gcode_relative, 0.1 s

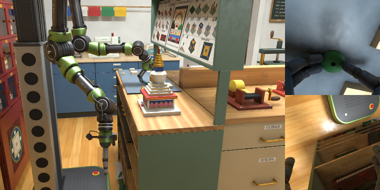R 229 -387 687, 8 20 -98, 19 96 21, 126, tips 0 -88 137, 12 87 138, -12 87 138. L 513 148 878, 0 0 -100, 98 18 0, 36, tips 0 27 129, 12 -27 131, -12 -26 131. Base. Camera 202 -1360 1277, 17 94 -30, 98 -18 1

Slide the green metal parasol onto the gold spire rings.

T2 G91 G1 X0.1 Y-9.2 Z13.0 A0.0 B0.0 C0.0 S21.0
